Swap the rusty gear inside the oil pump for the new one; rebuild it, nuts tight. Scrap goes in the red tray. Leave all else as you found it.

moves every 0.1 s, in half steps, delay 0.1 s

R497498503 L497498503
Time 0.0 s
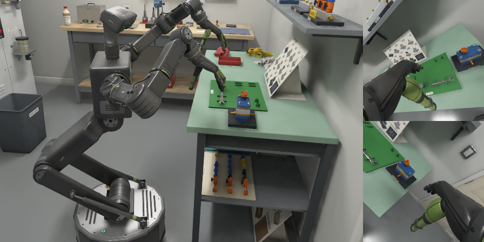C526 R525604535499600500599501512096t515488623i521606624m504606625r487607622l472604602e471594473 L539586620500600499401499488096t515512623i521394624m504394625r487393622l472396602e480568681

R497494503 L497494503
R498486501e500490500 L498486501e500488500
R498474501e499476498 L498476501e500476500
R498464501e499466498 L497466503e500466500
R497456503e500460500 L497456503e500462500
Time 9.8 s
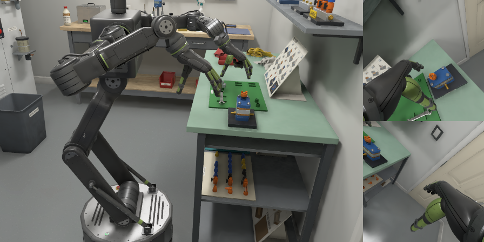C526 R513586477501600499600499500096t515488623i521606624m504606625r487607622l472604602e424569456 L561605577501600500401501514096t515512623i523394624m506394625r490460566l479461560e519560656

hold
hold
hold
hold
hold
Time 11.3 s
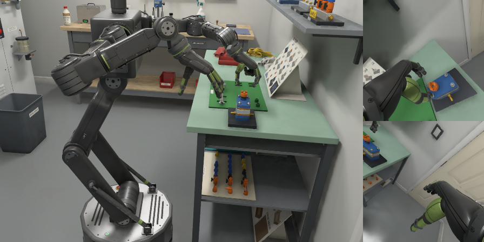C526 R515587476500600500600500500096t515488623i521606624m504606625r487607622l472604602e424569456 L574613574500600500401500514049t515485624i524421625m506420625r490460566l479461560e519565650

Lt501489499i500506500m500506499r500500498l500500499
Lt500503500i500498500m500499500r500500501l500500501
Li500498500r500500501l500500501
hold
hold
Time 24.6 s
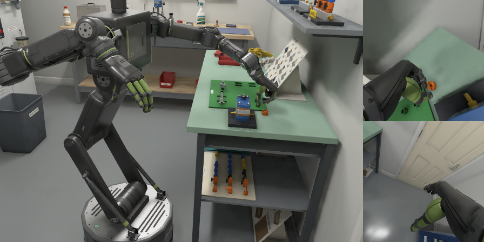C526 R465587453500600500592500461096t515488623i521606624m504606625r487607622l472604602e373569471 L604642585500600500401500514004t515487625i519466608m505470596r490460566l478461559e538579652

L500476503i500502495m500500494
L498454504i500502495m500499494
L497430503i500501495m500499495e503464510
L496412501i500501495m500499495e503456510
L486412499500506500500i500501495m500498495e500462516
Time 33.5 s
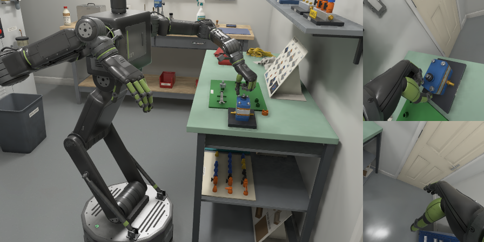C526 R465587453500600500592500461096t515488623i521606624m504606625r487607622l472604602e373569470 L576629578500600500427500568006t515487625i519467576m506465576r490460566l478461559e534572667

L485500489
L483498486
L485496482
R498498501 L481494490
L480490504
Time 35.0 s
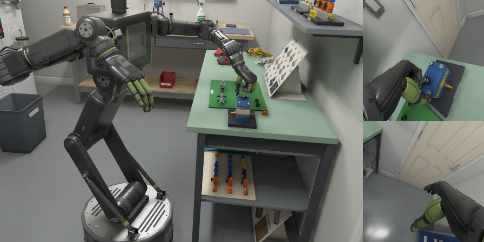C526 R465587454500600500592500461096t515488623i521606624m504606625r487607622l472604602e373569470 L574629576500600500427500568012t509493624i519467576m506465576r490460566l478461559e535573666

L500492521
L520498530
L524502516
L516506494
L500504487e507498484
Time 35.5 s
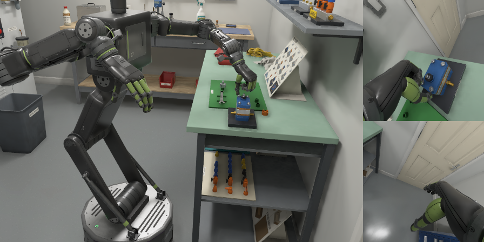C526 R465587453500600500592500461096t515488623i521606624m504606625r487607622l472604602e373569470 L575628578500600500427500568006t515487625i519467576m506465576r490460566l478461559e534573667

L485500489e503494495
L483496486
L485496482
L481494490
L480490504
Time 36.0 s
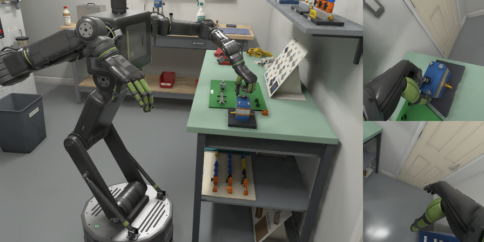C526 R465587454500600500592500461096t515488623i521606624m504606625r487607622l472604602e373569470 L574629576500600500427500568011t510492624i519467576m506465576r490460566l478461559e535572666

L501492523
L520496530
L524502516
L516506494
L500504484
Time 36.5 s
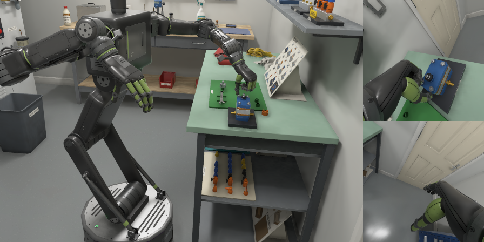C526 R465587453500600500592500461096t515488623i521606624m504606625r487607622l472604602e373569470 L575628578500600500427500568006t515487625i519467576m506465576r490460566l478461559e534572667

L487500487
L483498486
L485496482
L481494490
L480490504
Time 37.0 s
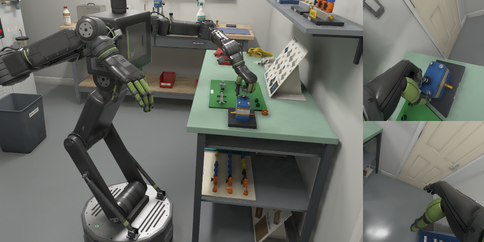C526 R465587454500600499592500461096t515488623i521606624m504606625r487607622l472604602e373569470 L573629575500600500427500568012t510493624i519467576m506465576r490460566l478461559e535573666

L498492523
L520496530
L524502516
L516506494
L498504486
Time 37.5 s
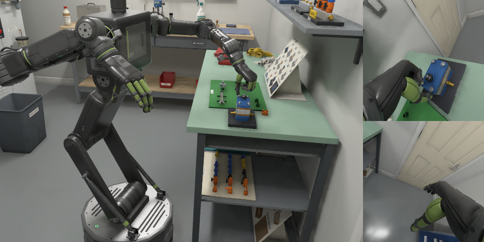C526 R465587453500600500592500461096t515488623i521606624m504606625r487607622l472604602e373569470 L575628579500600500427500568006t515487625i519467576m506465576r490460566l478461559e534572669

L485500489
L483498486e505492491
L485498482e507494484
L481494490
L480490504
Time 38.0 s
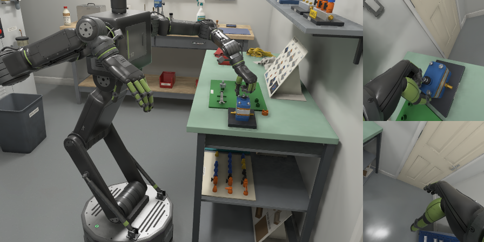C526 R465586454500600499592500461096t515488623i521606624m504606625r487607622l472604602e373568471 L573629575500600500427500568012t511493624i519467576m506465576r490460566l478461559e535572666

L501492523
L521496532
L524500516
L516504494
L500504484
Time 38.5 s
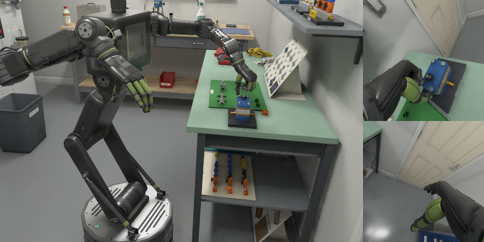C526 R465587453500600500592500461096t515488623i521606624m504606625r487607622l472604602e373569470 L575628578500600500427500568006t515487625i519467576m506465576r490460566l478461559e534572667

L485500489
L483498486
L486498483
L481494490
L477490501
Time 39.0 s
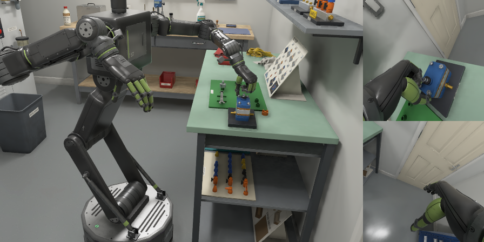C526 R465587454500600499592500461096t515488623i521606624m504606625r487607622l472604602e373569471 L573629575500600500427500568012t510493624i519467576m506465576r490460566l478461559e535572666

L484492506
hold
hold
hold
hold
L513498518
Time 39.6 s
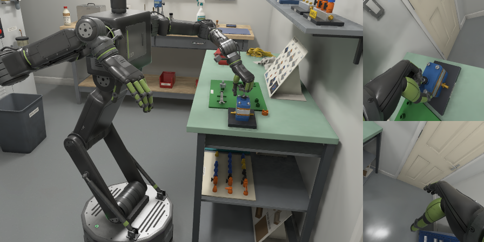C526 R465587453500600500592500461096t515488623i521606624m504606625r487607622l472604602e373569470 L571628575500600500427500568006t515487625i519467576m506465576r490460566l478461559e534572667

L527498529
L527502517
L515506493
L498504486
L485500489
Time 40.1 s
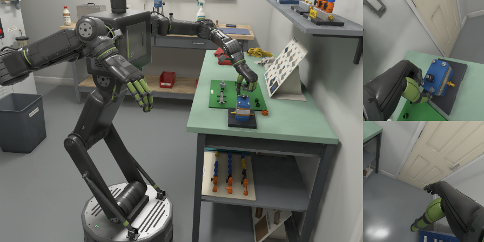C526 R465587454500600500592500461096t515488623i521606624m504606625r487607622l472604602e373569471 L576629577500600500427500568008t513489625i519467576m506465576r490460566l478461559e534572667

L483498486
L485498482
L481494490
L481490503e498490510
L501490523
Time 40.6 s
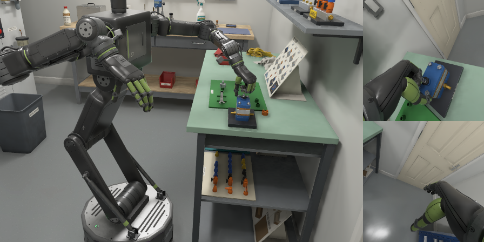C526 R465587453500600500592500461096t515488623i521606624m504606625r487607622l472604602e373569471 L572628575500600500427500568009t514490625i519467576m506465576r490460566l478461559e534572667

L518496531
L524502516
L518506493
L500502484
L485498489
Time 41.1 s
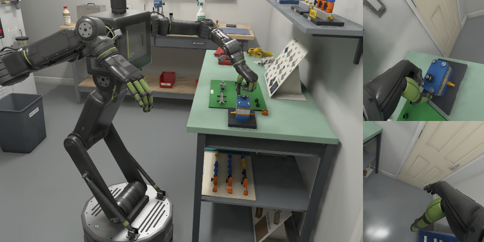C526 R465587454500600500592500461096t515488623i521606624m504606625r487607622l472604602e373569470 L576629577500600500427500568008t513489625i519467576m506465576r490460566l478461559e534572667

L483498486
L485498482
L481494490
L480490504
L500492521
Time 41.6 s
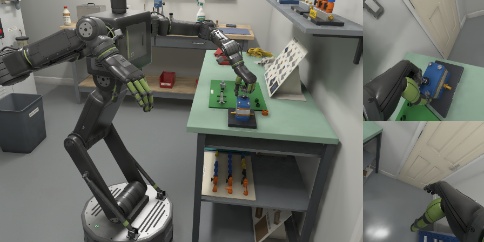C526 R465587454500600500592500461096t515488623i521606624m504606625r487607622l472604602e373569470 L572628575500600500427500568009t513490625i519467576m506465576r490460566l478461559e534572667

L520496530
L524502516
L516506494
L498504486
L485500489
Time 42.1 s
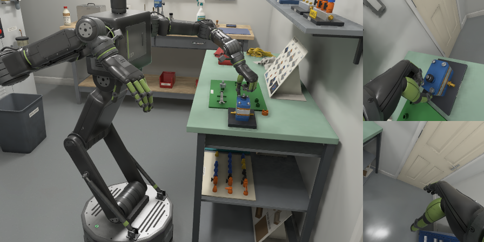C526 R465587454500600500592500461096t515488623i521606624m504606625r487607622l472604602e373569470 L576629577500600500427500568008t513489625i519467576m506465576r490460566l478461559e534572667

L483498486
L485498482
L481494490e503492495
L480490504
L500490521
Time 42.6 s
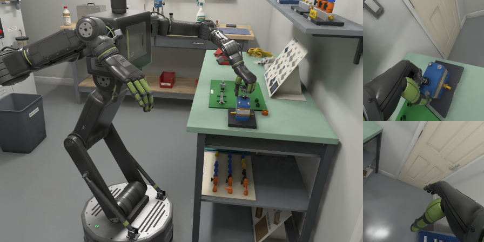C526 R465587454500600500592500461096t515488623i521606624m504606625r487607622l472604602e373569470 L572628575500600500427500569010t514491625i519467576m506465576r490460566l478461559e534572667

L518496531
L524502516
L516506494
L498504486
L485498489
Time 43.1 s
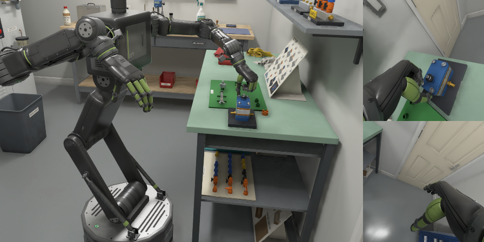C526 R465587454500600500592500461096t515488623i521606624m504606625r487607622l472604602e373569470 L576629577500600500427500568008t513489625i519467576m506465576r490460566l478461559e534572667

L484498484
L487498482
L481494490
L480490504
L500492521
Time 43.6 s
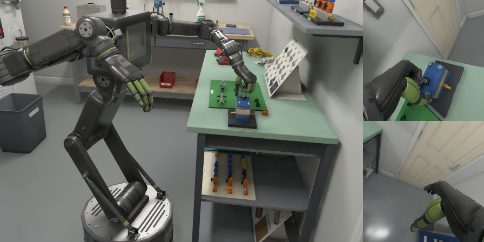C526 R465587454500600500592500461096t515488623i521606624m504606625r487607622l472604602e373569470 L573629575500600500427500568011t512492624i519467576m506465576r490460566l478461559e535572666

L520496530
L524502516
L516504494
L500502487
L485500489
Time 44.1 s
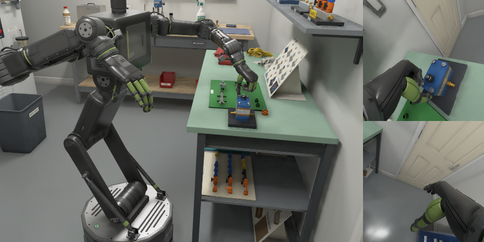C526 R465587454500600500592500461096t515488623i521606624m504606625r487607622l472604602e373569470 L576629578500600500427500568007t514488625i519467576m506465576r490460566l478461559e534572667

L483498486
L485498482
L481494490
L480492504
L500492521e494488518
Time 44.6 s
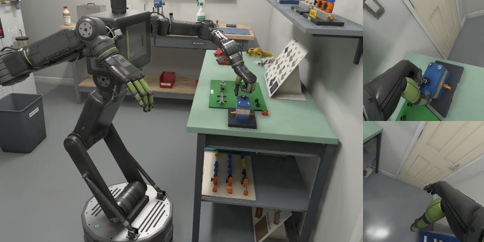C526 R465587453500600500592500461096t515488623i521606624m504606625r487607622l472604602e373569470 L572628575500600500427500568009t514490625i519467576m506465576r490460566l478461559e534572667

L520498530
L524502516
L516506494
L500502487
L485498489
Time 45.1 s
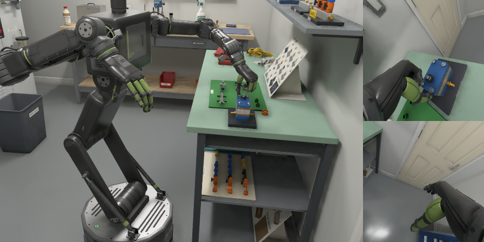C526 R465587454500600500592500461096t515488623i521606624m504606625r487607622l472604602e373569470 L576629577500600500427500568008t513489625i519467576m506465576r490460566l478461559e534572667

L483498486
L485498482
L481494490
L477490501
L485492507
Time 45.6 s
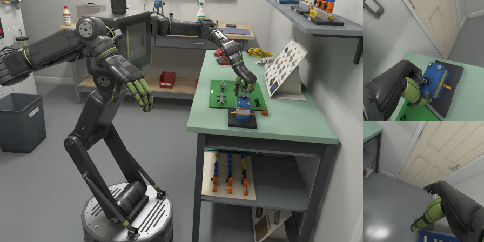C526 R465587454500600500592500461096t515488623i521606624m504606625r487607622l472604602e373569470 L572629575500600500427500568011t512492624i519467576m506465576r490460566l478461559e535572666

hold
hold
hold
hold
L513498518
L527498529
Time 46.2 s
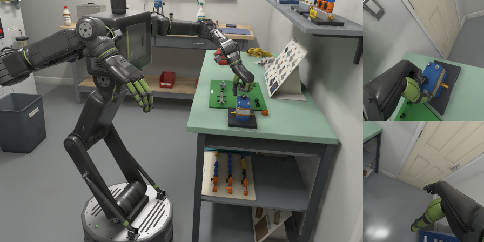C526 R465587453500600500592500461096t515488623i521606624m504606625r487607622l472604602e373569470 L571628575500600500427500568006t515487625i519467576m506465576r490460566l478461559e534572667

L526502515
L515504493
L498502486
L488498489
L484498484
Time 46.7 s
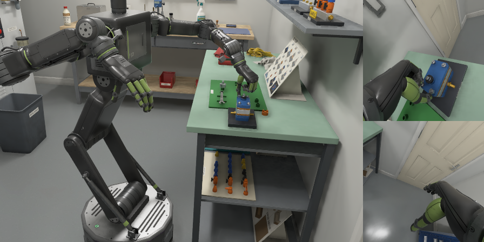C526 R465587453500600500592500461096t515488623i521606624m504606625r487607622l472604602e373569470 L576629577500600500427500568008t513489624i519467576m506465576r490460566l478461559e534572667

L485498482
L481494490
L480490504
L498490525
L518494537e491488523
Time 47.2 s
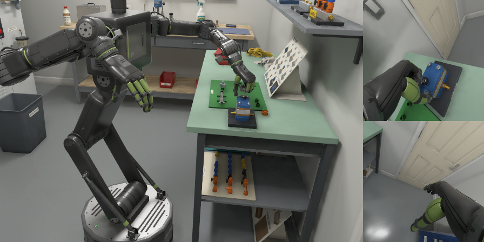C526 R465587453500600500592500461096t515488623i521606624m504606625r487607622l472604602e373569470 L572628576500600500427500568007t515488625i519467576m506465576r490460566l478461559e534572668

L526502525
L521506500
L503506485
L485502479
L479498478
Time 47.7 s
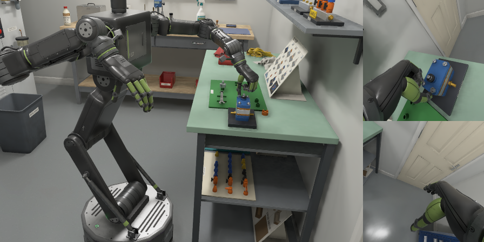C526 R465587453500600500592500461096t515488623i521606624m504606625r487607622l472604602e373568470 L576629578500600500427500568007t513488625i519467576m506465576r490460566l478461559e534572667

L484496477
L484494477
L485492482
L484490500
L487490522
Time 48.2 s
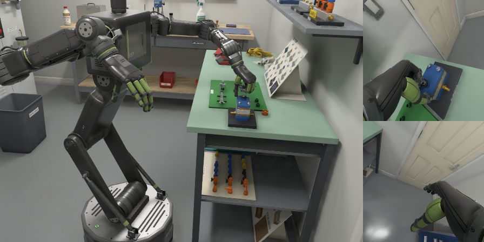C526 R465587454500600500592500461096t515488623i521606624m504606625r487607622l472604602e373569471 L572628573500600500427500568008t514489625i519467576m506465576r490460566l478461559e535572664

L506494539
L526498544
L530504524
L522508498
L503506482
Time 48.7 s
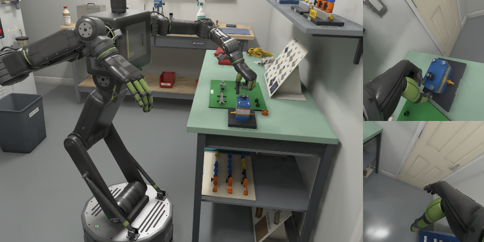C526 R465586454500600499592500461096t515488623i521606624m504606625r487607622l472604602e373569471 L576628580500600500427500568006t515487625i519467576m506465576r490460566l478461559e534572668

L484502477
L479498478e507494486
L483496480e507496484
L488494479e507500481
L489492483
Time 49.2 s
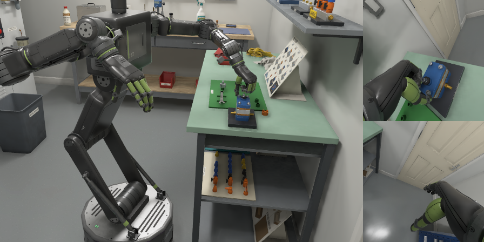C526 R465586454500600499592500461096t515488623i521606624m504606625r487607622l472604602e373569471 L573629574500600500427500568011t514492625i519467576m506465576r490460566l478461559e535572665

L485492504
L486488524
L505492540
L523498543
L530506524
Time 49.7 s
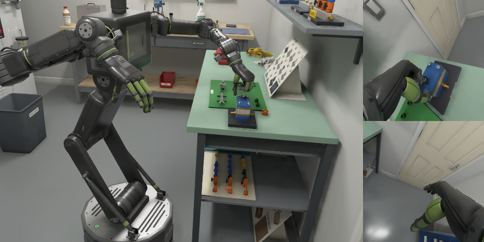C526 R465587453500600500592500461096t515488623i521606624m504606625r487607622l472604602e373569470 L572627578501600500427500568006t515487625i519467576m506465576r490460566l478461559e533571670

L524508498
L506506485
L490500485
L483498488
L484498490
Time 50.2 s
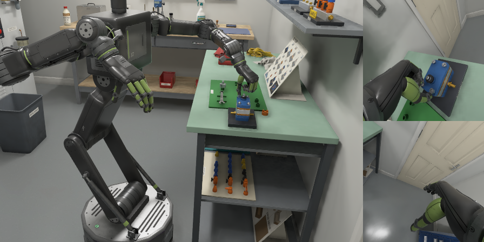C526 R465587453500600500592500461096t515488623i521606624m504606625r487607622l472604602e373569470 L576629577500600500427500568007t513488625i519467576m506465576r490460566l478461559e534572667

L489498493
hold
hold
hold
L491496502
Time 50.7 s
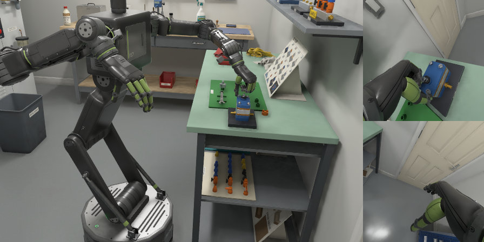C526 R465587453500600500592500461096t515488623i521606624m504606625r487607622l472604602e373569470 L574629576500600500427500568010t514491625i519467576m506465576r490460566l478461559e534572667

L484494506
L484492508
L489492509
L496494508
hold
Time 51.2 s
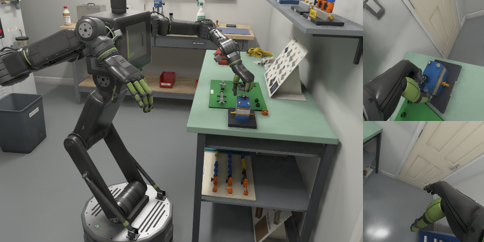C526 R465587453500600500592500461096t515488623i521606624m504606625r487607622l472604602e373569470 L571628577500600500427500568006t515487625i519467576m506465576r490460566l478461559e534572668

hold
hold
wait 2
L497498503
hold
hold
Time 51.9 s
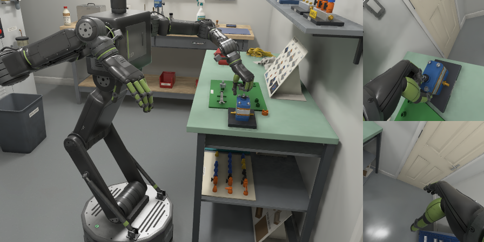C526 R465587453500600500592500461096t515488623i521606624m504606625r487607622l472604602e373569470 L571628577500600500427500568006t515487625i519467576m506465576r490460566l478461559e533572669

hold
L501484502500502500500
L504470499500508500500
L512476498500516500500
L520490499500524500500e503490495
L524498498500530500500e505490491
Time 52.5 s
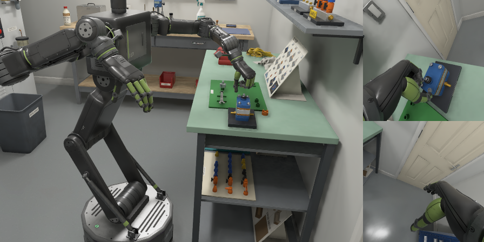C526 R465587453500600500592500461096t515488623i521606624m504606625r487607622l472604602e373569470 L573624577500600500433500574006t515487625i519467576m506465576r490460566l478461559e534570668

L526498497500532500500
L524502498498528501500
L520508499498524501500
L508514501500514500500
L503516503
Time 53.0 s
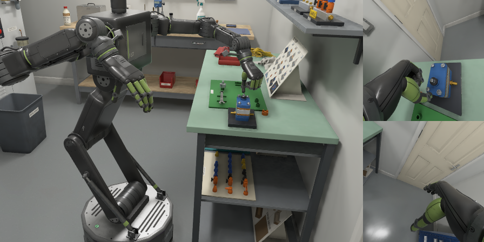C526 R465587453500600500592500461096t515488623i521606624m504606625r487607622l472604602e373569471 L579625575500600500454500589006t515487625i519467576m506465576r490460566l478461559e535570665

L500512503
L500506503
hold
hold
hold
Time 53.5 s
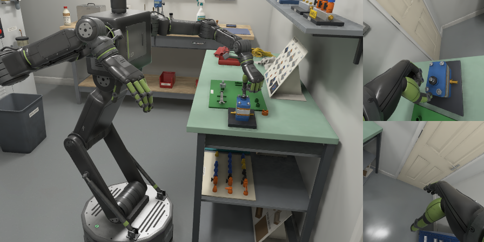C526 R465587453500600500592500461096t515488623i521606624m504606625r487607622l472604602e373569471 L579628575500600500454500589006t515487625i519467576m506465576r490460566l478461559e535571665

L497498503
hold
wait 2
L515498506500502500500
L529500507
L525504492
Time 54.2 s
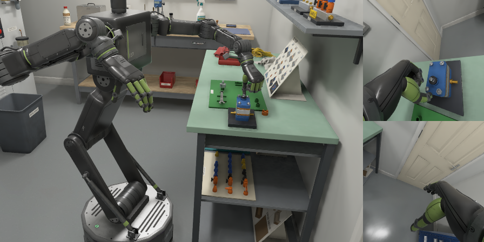C526 R465587453500600500592500461096t515488623i521606624m504606625r487607622l472604602e373569471 L582628576500600500455500589006t515487625i519467576m506465576r490460566l478461559e536572664

L512508480
L500504487
L492500499
L487500503
L484500500
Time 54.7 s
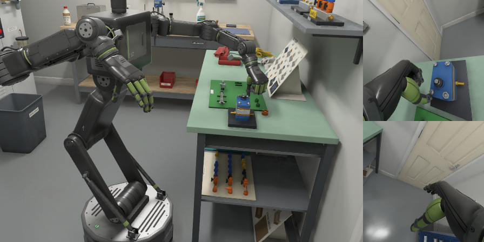C526 R465587453500600500592500461096t515488623i521606624m504606625r487607622l472604602e373569471 L584629574500600501455499589009t513490624i519467576m506465576r490460566l478461559e536572661

L485498494
L487498490
L488498486
L490498488
L486492499
